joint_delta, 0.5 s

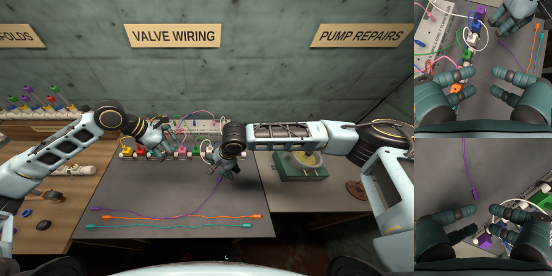R joints 87 34 -100 116 76 -74 37, 409 -55 87, 12 9 -99, 68 72 14, 16, tips 19 -16 109, 19 16 109, -19 17 109, -19 -16 109. L joints 49 59 -46 121 90 -72 67, 440 117 189, 15 -57 -81, -97 -26 0, 21, tips 19 19 109, 19 -19 109, -19 -19 109, -19 19 109. Torso joints 693. Base. Head 0 49. Camera 132 0 590, 66 0 -75, 0 -100 0

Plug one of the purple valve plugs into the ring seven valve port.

R503375390489329406544501t500500500i500500500m500500500r500500500 L503497499499498496503501t500500500i500500500m500500500r500500500 B500500500
